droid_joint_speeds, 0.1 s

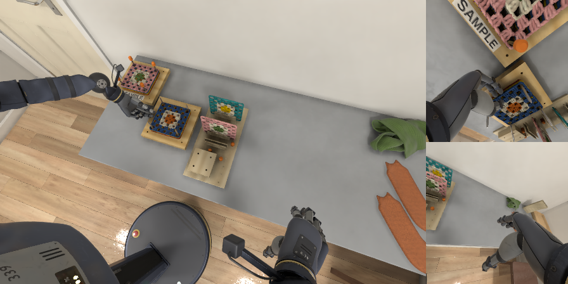R joints 52 74 -51 139 53 -81 61, 432 -263 307, 0 0 -100, 100 0 0, 96, tips 15 -12 123, 21 106 124, 4 106 125, -13 107 122, -28 104 102. L joints 26 68 -56 82 106 -47 104, 477 370 60, 36 -85 -39, 14 -36 92, 12, tips 15 -33 124, 25 -59 125, 6 -60 126, -10 -43 56, -22 -42 51. Torso joints 789. Base. Camera 368 -139 794, 23 27 -93, 67 -74 -5

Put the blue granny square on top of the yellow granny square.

[0.00, 0.00, 0.00, 0.00, 0.00, 0.00, 0.00, 0.00, 0.000, 0.000, 0.000, 0.000, 0.000, 0.000, 0.000, 0.000, 0.000, 0.000, 0.000, 0.000, 0.000, 0.000, 0.000, 0.28, 0.25, 0.00, 0.48, -0.46, -0.26, 0.19, 0.88, 0.000, 0.021, 0.005, -0.005, -0.025, 0.005, 0.000, -0.028, 0.000, 0.001, 0.006, 0.011, 0.000, 0.000, 0.000, 0.000, 0.000, 0.000, 0.00]
